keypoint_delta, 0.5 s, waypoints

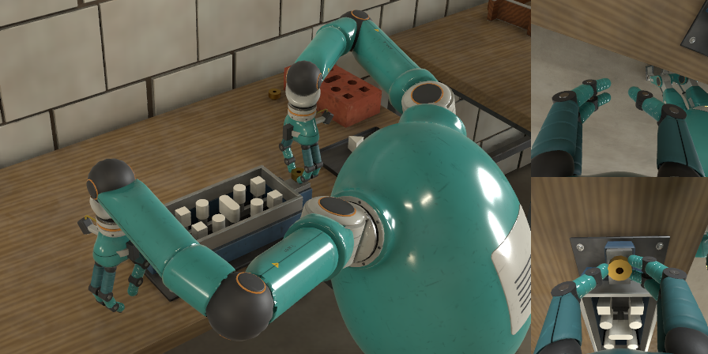R 95 1114 1599, 0 100 0, 62 1 -78, 25, tips 0 -22 145, 12 19 146, -12 20 146. L -219 1030 1106, 1 100 0, 62 0 78, 24, tips 0 21 146, 12 -20 146, -12 -20 147. Base. Camera 2059, 1 58 82, 100 -2 0

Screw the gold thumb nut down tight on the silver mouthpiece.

R500500500510499489490499511t500503499i500498499m500498499 L500500500t500500499i500499499m500499499 B500500500
